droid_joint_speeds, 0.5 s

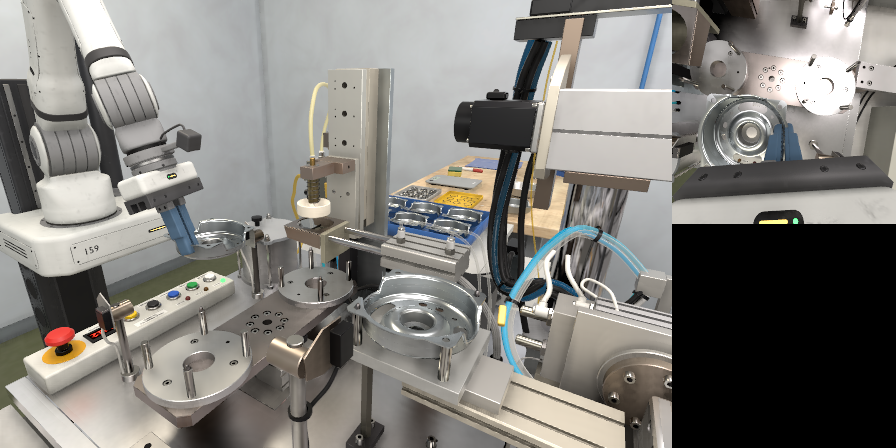R joints 10 17 123 20 23 -42, 543 -55 1079, 32 8 -95, 25 -97 0, 3. Torso joints 612. Camera 1045 -386 1316, -53 78 -34, 83 56 0

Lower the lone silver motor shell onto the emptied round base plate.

[0.29, 0.44, -0.63, 0.00, 0.22, -0.17, 1.00, 0.000]
